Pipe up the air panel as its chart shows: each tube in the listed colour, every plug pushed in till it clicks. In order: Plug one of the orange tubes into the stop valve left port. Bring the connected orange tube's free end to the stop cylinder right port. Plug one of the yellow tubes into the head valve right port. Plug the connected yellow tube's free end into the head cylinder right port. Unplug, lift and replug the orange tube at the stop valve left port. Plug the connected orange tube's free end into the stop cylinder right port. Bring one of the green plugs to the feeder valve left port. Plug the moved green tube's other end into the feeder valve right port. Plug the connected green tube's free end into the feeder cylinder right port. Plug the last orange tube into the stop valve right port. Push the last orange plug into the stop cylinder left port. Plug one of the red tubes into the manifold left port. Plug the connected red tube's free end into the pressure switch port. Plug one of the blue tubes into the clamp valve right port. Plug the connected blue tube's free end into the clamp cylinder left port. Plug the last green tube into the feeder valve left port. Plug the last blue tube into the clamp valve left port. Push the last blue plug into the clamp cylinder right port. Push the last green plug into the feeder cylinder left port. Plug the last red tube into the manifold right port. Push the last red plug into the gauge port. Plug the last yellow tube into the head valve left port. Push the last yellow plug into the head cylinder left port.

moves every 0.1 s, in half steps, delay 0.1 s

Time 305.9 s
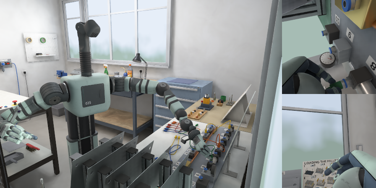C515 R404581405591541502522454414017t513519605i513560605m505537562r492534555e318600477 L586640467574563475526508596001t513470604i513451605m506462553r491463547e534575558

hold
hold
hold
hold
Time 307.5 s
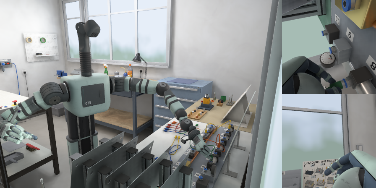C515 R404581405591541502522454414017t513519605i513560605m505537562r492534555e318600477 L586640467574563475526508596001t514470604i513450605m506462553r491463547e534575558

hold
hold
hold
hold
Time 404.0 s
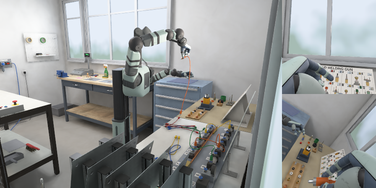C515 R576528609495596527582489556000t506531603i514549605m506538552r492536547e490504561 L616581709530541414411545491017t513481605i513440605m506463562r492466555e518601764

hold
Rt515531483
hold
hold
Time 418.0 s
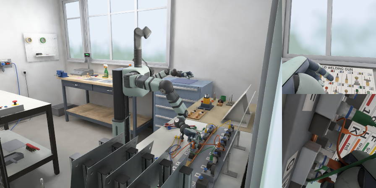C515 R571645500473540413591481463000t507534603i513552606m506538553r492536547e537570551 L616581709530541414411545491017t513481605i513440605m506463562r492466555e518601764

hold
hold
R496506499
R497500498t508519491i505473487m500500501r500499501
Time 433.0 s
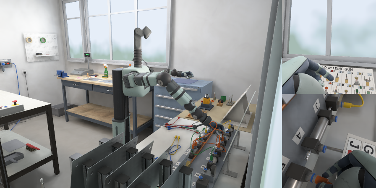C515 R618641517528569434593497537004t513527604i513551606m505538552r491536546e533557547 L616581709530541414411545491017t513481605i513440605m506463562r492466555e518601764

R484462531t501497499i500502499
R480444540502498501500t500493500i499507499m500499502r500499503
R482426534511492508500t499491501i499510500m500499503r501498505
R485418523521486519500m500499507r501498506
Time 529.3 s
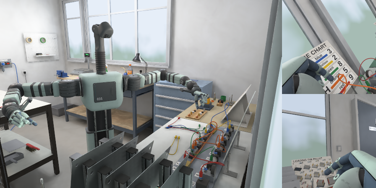C515 R387582437589541479500455411017t512519604i513560605m506536562r492534555e313569532 L585593527486578439458552575016t513481604i513440606m505464562r492466555e541563631

L447476480481498531500
L449476478481498531500
L449476478480500530500
L449476478480500530500
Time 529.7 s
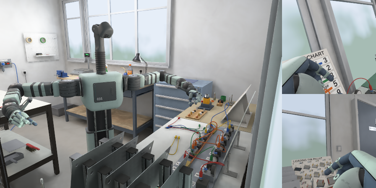C515 R387582437589541479500455411017t512519604i513560605m506536562r492534555e313569532 L574588522470563428445550567016t513481604i513440606m505464562r492466555e539565633

L450476480480498530500
L455478480482498527500
L473486489489500517500
L490496497
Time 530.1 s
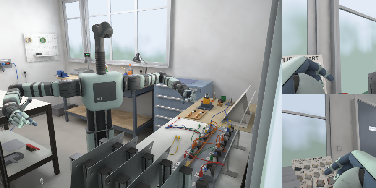C515 R387582437589541479500455411017t512519604i513560605m506536562r492534555e313569532 L563582516459544420434546559016t513481604i513440606m505464562r492466555e539568634

hold
hold
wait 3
L499500504
hold
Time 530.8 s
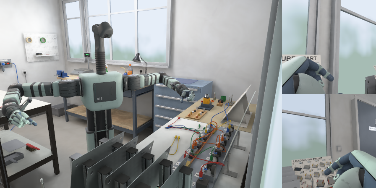C515 R387582437589541479500455411017t512519604i513560605m506536562r492534555e313569532 L561582516458541419433545559016t513481604i513440606m505464562r492466555e539568634

L499500502
hold
hold
B499502504
B497507515
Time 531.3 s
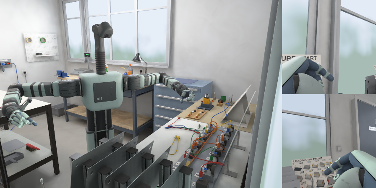C515 R387582437589541479500455411017t512519604i513560605m506536562r492534555e313569532 L561582516458542419433545559016t513481604i513440606m505464562r492466555e539568634

B494515531
B491522546
B489527557
B487530565
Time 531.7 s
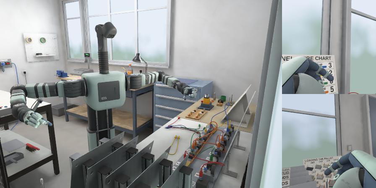C515 R407582438591541489510455411017t512519604i513560605m506536562r492534555e322569527 L572582536467542415427545551016t513481604i513440606m505464562r492466555e538568648

B486532568
B487531567
B488528561
B490523551
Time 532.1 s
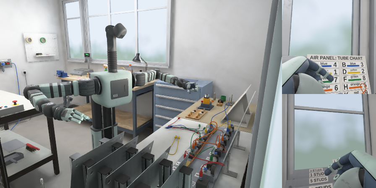C515 R446582449591541507527454415017t512519604i513560605m506536562r492534555e344569518 L588582578484541410418545535016t513481604i513440606m505464562r492466555e531568680

B493518538
B496511522
B498505510
B500506513
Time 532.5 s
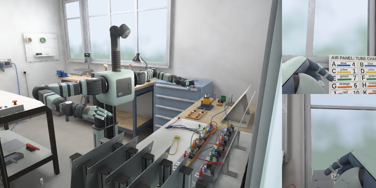C515 R463582457590541516536454418017t512519604i513560605m506536562r492534555e357569515 L592582600493541409415545527016t513481604i513440606m505464562r492466555e524568698

B501514527
B501522543
B501529555
B500534564
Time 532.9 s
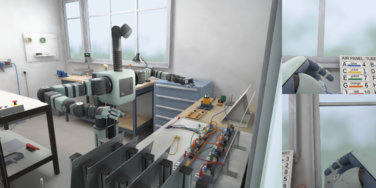C515 R481583463588541525543455422017t512519604i513560605m506536562r492534555e368569512 L595581617502542409413546519016t513481604i513440606m505464562r492466555e520568708

B500537568
B500536568
B500532563
B500527554
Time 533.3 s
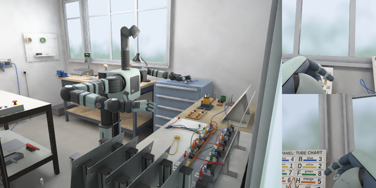C515 R520582487581541542558455433017t512519604i513560605m506536562r492534555e398569511 L600582661521541411411545500016t513481604i513440606m505464562r492466555e507568732

B500521541
B501514526
hold
hold
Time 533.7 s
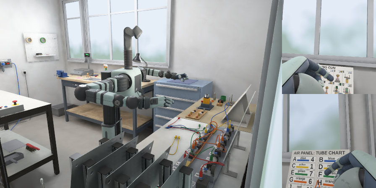C515 R537582502576541551565454440017t512519604i513560605m506536562r492534555e417569512 L598582684530541414411545491016t513481604i513440606m505464562r492466555e496568747

hold
hold
hold
hold
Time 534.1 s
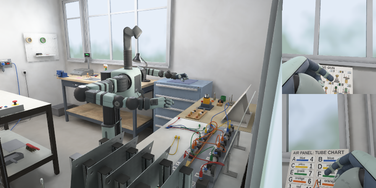C515 R536582500576541551565455439017t512519604i513560605m506536562r492534555e417569512 L598582682530542414411545491016t513481604i513440606m505464562r492466555e496568747

hold
hold
hold
R515510519500498503500
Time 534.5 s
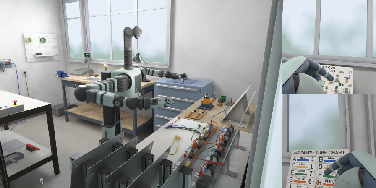C515 R537582501576541551565455439017t512519604i513560605m506536562r492534555e417569512 L598582683530541414411545491016t513481604i513440606m505464562r492466555e496568747

R533520543501494506500
R547530561500492510500
R553536568499492512500
R557540574499492512500
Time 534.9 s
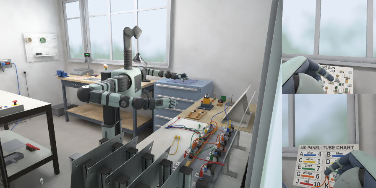C515 R546589513570546554571459443017t512519604i513560605m506536562r492534555e425569507 L598582683530542414411545491016t513481604i513440606m505464562r492466555e496568747

R559542575499492512500
R560542576497492513500
R559544578499492514500
R558542579499492514500
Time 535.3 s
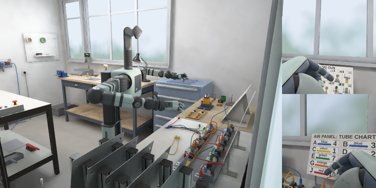C515 R557597527563552558577465447017t512519604i513560605m506536562r492534555e437570502 L598582683530542414411545491016t513481604i513440606m505464562r492466555e496568747

R559542578497492513500
R561542579499492512500
R561542579500492513500
R559542578499492514500e608512507
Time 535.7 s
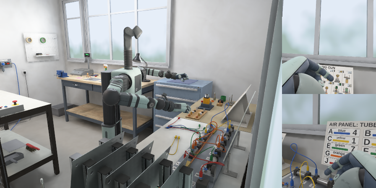C515 R572608547552559562585474454017t512519604i513560605m506536562r492534555e465571498 L598582683530542414411545491016t513481604i513440606m505464562r492466555e496568747

R559542578497490513500e605514515
R559542578497490513500e605516525
R559542578499492514500e604510532
R557544577500492513500e601514542
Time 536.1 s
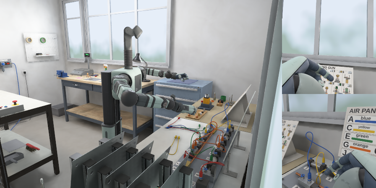C515 R584617562542564564590482460017t512519604i513560605m506536562r492534555e482573501 L598582683530541414411545491016t513481604i513440606m505464562r492466555e496568747

R560540576499492512500
R557542577497492513500
R557546577497492513500
R554552571499492514500
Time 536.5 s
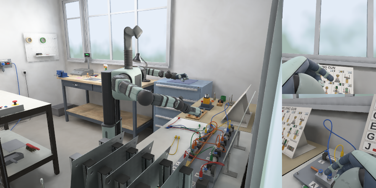C515 R599629581530569566594492467017t512519604i513560605m506536562r492534555e508577515 L598582683530541414411545491016t513481604i513440606m505464562r492466555e496568747

R549560565499492514500
R538570552499492512500e553538568
R526574535500494510500e538542559
R514564518500496507500e523538545
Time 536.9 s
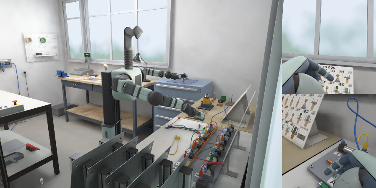C515 R607642592519572567596500472017t512519604i513560605m506536562r492534555e519581526 L598582683530541414411545491016t513481604i513440606m505464562r492466555e496568747

R505546506499496504500
R498526499
R497508498499500502500
hold
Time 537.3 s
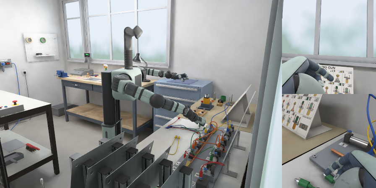C515 R609651594515573567597504474017t512519604i513560605m506536562r492534555e522587533 L598582683530541414411545491016t513481604i513440606m505464562r492466555e496568747

R497498500500500500500
R498498503t500501501i500498500
R504504521t500500501i500499500
R508512539t501508499i501491498r500500499
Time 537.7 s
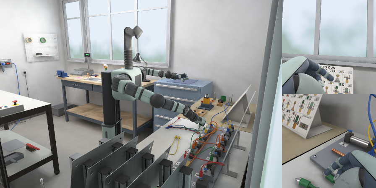C515 R609651595515573567597504474016t512519605i513559605m506536562r492534555e522587533 L598582683530541414411545491016t513481604i513440606m505464562r492466555e496568747

R507526543500502500500t500502500i499498500r500501500
R506534532t500506499i500495499r500500499
R502530517t500499501i500502501r500500501
R499522504t500499500i500502500
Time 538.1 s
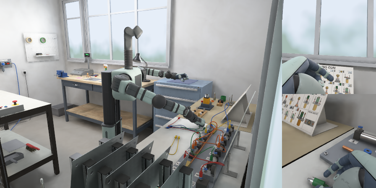C515 R611657603515573567596504473009t513524604i513554605m506536562r492534555e525591541 L598582683530541414411545491016t513481604i513440606m505464562r492466555e496568747

hold
R496502499
hold
hold
R498504499t500502500
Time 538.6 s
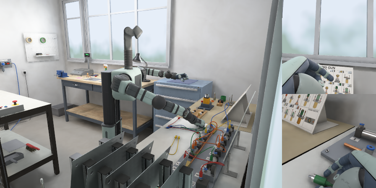C515 R611659603516573567596503473012t513522604i513556605m506536562r492534556e525592543 L598582683530541414411545491016t513481604i513440606m505464562r492466555e496568747

R500508500t500505500i500497500
hold
Rt500505500
Rt499504500i499497501
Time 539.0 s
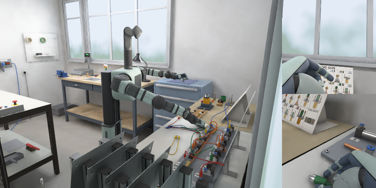C515 R611659603516573567596503473008t513525604i513554605m506536562r492534555e525593544 L598582683530541414411545491016t513481604i513440606m505464562r492466555e496568747

Rt499504500
Rt499504500i500497500
R496508499499500502500t500503499i500497499
Rt501509497i502491497m500500498r500501499
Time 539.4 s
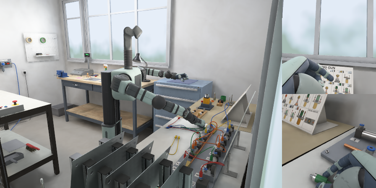C515 R612659603517573567596503473004t513528605i513552606m506536562r492533555e525593544 L598582683530541414411545491016t513481604i513440606m505464562r492466555e496568747

Rt501515494i502485494m500500497r500500497
Rt501516494i502484494
Rt501516494i502484494m500500497r500500498
Rr500500498
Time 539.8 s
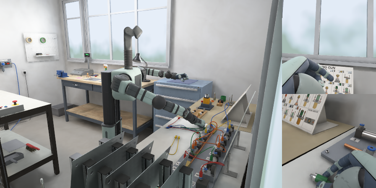C515 R612659604517573566596503473001t513530604i513551605m506537560r492534553e526593544 L598582683530541414411545491016t513481604i513440606m505464562r492466555e496568747

Rm500500497r500500498
R492504497r500500498
R491490496
R489470492m500500498r500500498
R487438490t501513495i502487495m500500498
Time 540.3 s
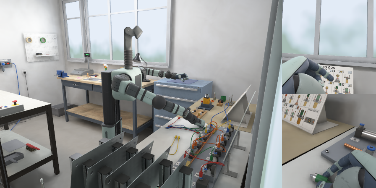C515 R611659603516573566596503473001t513530604i513551605m506537556r492534550e525592543 L598582683530541414411545491016t513481604i513440606m505464562r492466555e496568747

R484424488t500508497i501492497m500500498r500501498e494462462
R489448492t500506498i501493498m500501498
R495480496
R497496500t501507498r500501499
